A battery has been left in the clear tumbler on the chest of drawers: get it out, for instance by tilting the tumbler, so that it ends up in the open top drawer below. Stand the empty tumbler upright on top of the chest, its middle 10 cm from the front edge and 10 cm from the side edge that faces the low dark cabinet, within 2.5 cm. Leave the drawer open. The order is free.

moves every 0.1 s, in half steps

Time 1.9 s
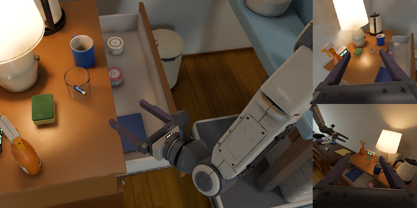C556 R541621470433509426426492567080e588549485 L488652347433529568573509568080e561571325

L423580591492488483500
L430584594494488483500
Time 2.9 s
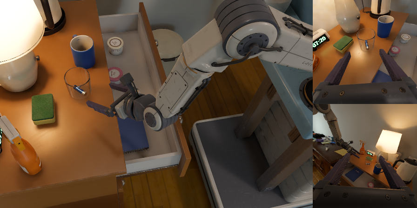C556 R541621470433509426426492566080e588549485 L467688383434550556565500576080e540589351

L490528521
L497514510
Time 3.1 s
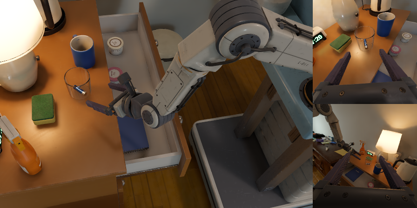C556 R541621470433509426426492566080e588549485 L466691385435552556565500576080e538591353

hold
hold
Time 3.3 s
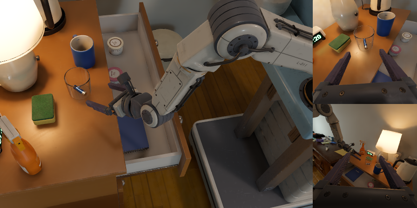C556 R541621470433509426426492566080e588549485 L466691386435552555565500576080e538591353

hold
L498502500
L489508507
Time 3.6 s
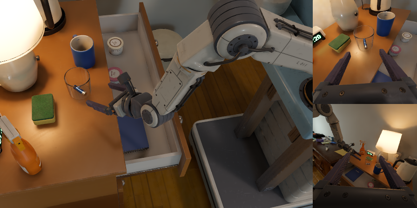C556 R541621470433509426426492566080e588549485 L466691386435552555565500576080e538591354

L476518519
L456536537
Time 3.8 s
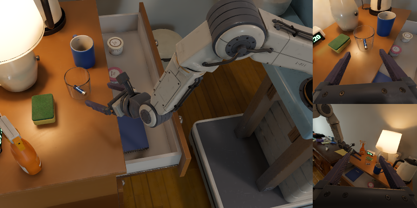C556 R541621470433509426426492566080e588549485 L465692387435552555565500576080e537593354

L437550553
L426560564
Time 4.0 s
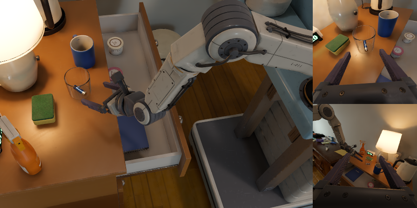C556 R541621470433509426426492566080e588549485 L460696391435552556565500576080e535598357

L423562567
L430556560
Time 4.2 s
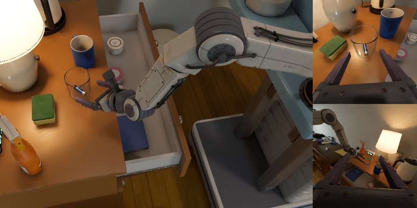C556 R541621470433509426426492566080e588549485 L454701396435552556565500576080e533605361

L439548553
L450538542
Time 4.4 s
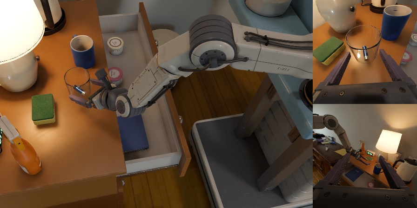C556 R541621470433509426426492566080e588549485 L449705401435552556565500576080e532612364

L459530534
L472522523
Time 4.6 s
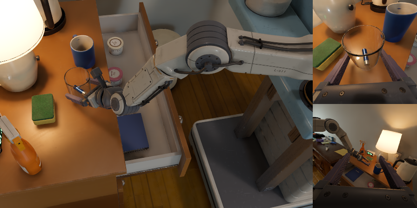C556 R541621470433509426426492566080e588549485 L445708404435552556565500576080e531617366

L482514516
hold
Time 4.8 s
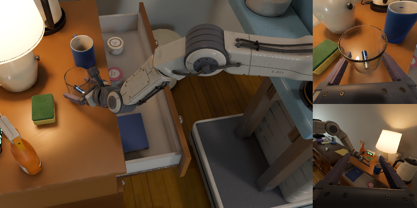C556 R541621470433509426426492566080e588549485 L443710406435552556565500576080e531620367

hold
hold
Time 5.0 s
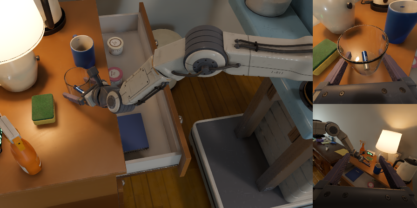C556 R541621470433509426426492566080e588549485 L443710406435552555565500576080e531621367

L500500500500500500460
L500500500500500500460
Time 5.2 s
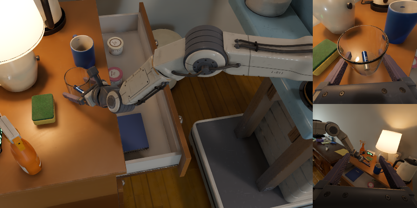C556 R541621470433509426426492566080e588549485 L443710406435552555565500576073e531621367

L500500500500500498460
L500500500500500498490
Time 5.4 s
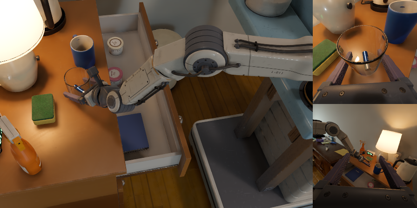C556 R541621470433509426426492566080e588549485 L443710406435552555565500576073e531621367

L500500500500500500490
L500500500500500500490
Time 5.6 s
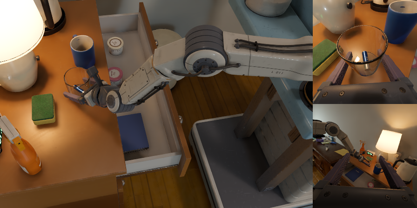C556 R541621470433509426426492566080e588549485 L443710406435552555565500576073e531621367

hold
hold
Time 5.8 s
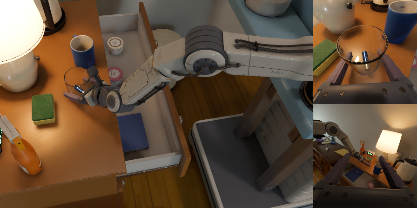C556 R541621470433509426426492566080e588549485 L443710406435552555565500576073e531621367

hold
hold
hold
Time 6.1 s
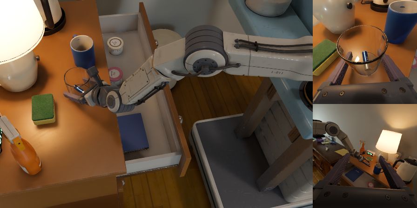C556 R541621470433509426426492566080e588549485 L443710406435552555565500576073e531621367

L504488502502498498500
L513474505506496495500
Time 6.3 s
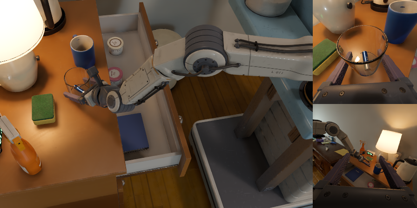C556 R540621470433509426426492566080e588549485 L443710406435552555564499576073e531620367

L529454511515492488500
L548442519522490484500
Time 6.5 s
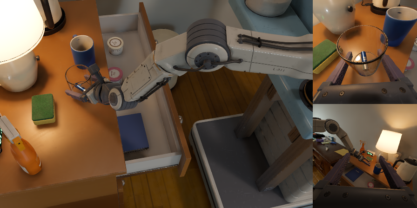C556 R541621470433509426426492566080e588549485 L445706407435552556563494578073e531617367

L569440527530486477500
L586448535533486472500
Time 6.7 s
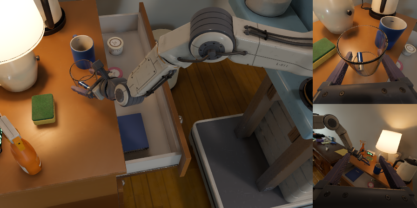C556 R541621470433509426426492566080e588549485 L451701409436551558559484579073e532610368

L595460540535486468500
L599476542537488466500
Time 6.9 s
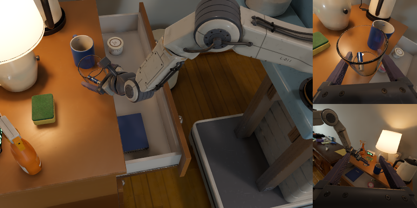C556 R541621470433509426426492566080e588549485 L459698412438551560553471580073e534603369

L597492542537490466500
L593506544537490466500
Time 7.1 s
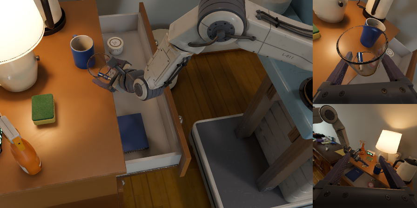C556 R541621470433509426426492566080e588549485 L467698416441551563548458577073e535599371

L585520543535490466500
L577532540532490464500
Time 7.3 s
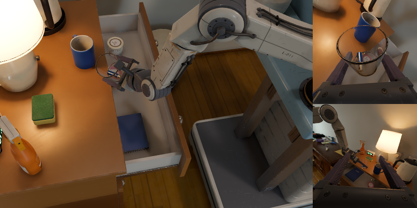C556 R541621470433509426426492566080e588549485 L474699419444550566541447574073e536599372

L562534532527492471500
L543528522520494478500
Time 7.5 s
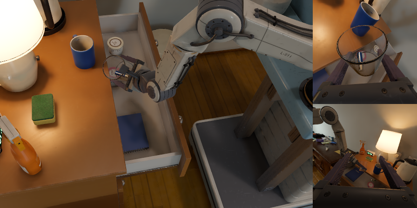C556 R541621470433509426426492566080e588549485 L479702422447549569534438571073e535601374

L523516512513496487500
L513508507
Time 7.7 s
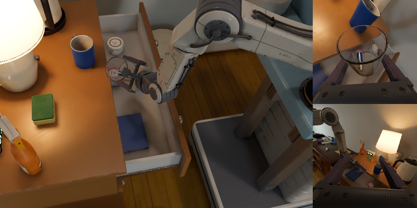C556 R541621470433509426426492566080e588549485 L480704423448549570531434569073e535602374

L504502502502500498500
hold
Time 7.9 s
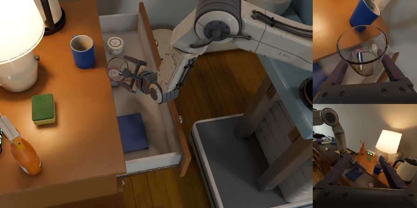C556 R541621470433509426426492566080e588549485 L481704423448549570530434568073e535603374

hold
L506508503504500496500
L515518508507498491500
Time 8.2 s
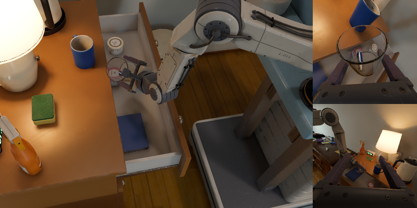C556 R541621470433509426426492566080e588549485 L481704423448549570530434568073e535603374

L526536517516494480500
L533552525521492472500
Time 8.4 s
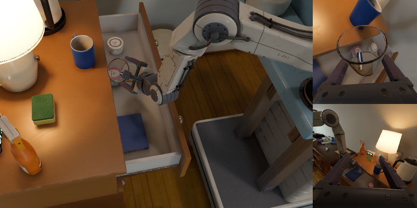C556 R541621470433509426426492566080e588549485 L482706424450549571527430566073e534605375

L535564526526488465500
L531570527528488463500
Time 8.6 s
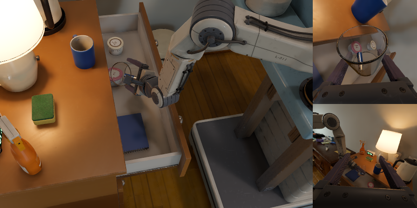C556 R541621470433509426426492566080e588549485 L485710426452548573520425563073e534610376

L527570523528486461500
L518568522526484459500
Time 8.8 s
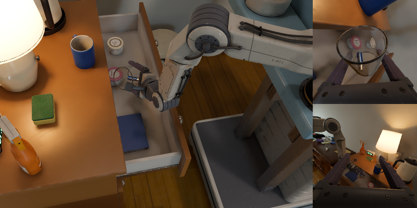C556 R541621470433509426426492566080e588549485 L488717428455547576507417556073e533616377

L512564519526482459500
L506560517524482459500
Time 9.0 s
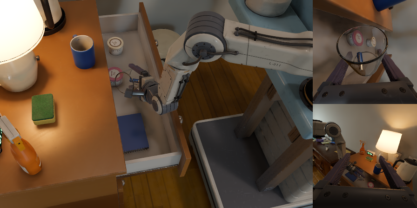C556 R541621470433509426426492566080e588549485 L488722430456547577498414551073e533621378

L502556516524480461500
L498548514524478461500
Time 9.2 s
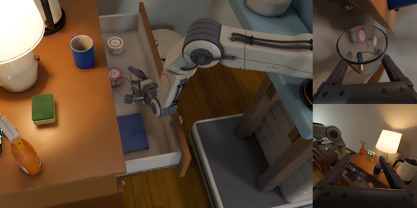C556 R541621470433509426426492566080e588549485 L489728432458547578482412543073e533627378

L495540513524478461500
L493532509522478461500
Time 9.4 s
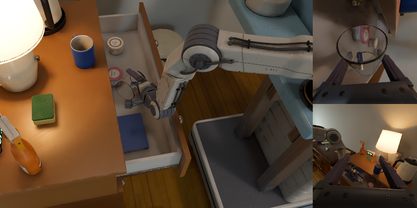C556 R541621470433509426426492566080e588549485 L489732433458546578470412536073e533631379

L491524507520478464500
L491518507519480468500
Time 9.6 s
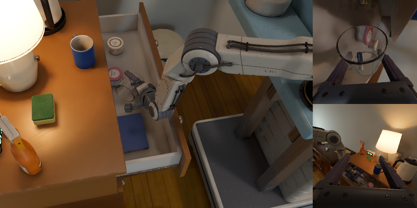C556 R541621470433509426426492566080e588549485 L488734433458546578461413530073e533634379

L490512505517482470500
L492508505515484472500
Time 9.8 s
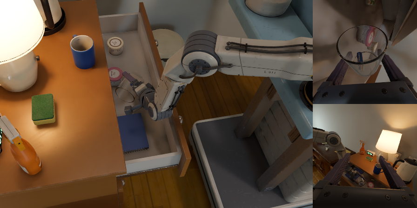C556 R541621470433509426426492566080e588549485 L487735434458545578450416521073e534636379

L492504503513484474500
L492500503513484474500
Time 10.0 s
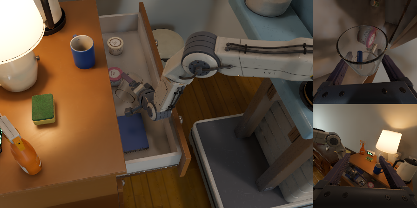C556 R541621470433509426426492566080e588549485 L487736434458545578444419517073e534636379

L492498503513484474500
L492496503515486474500
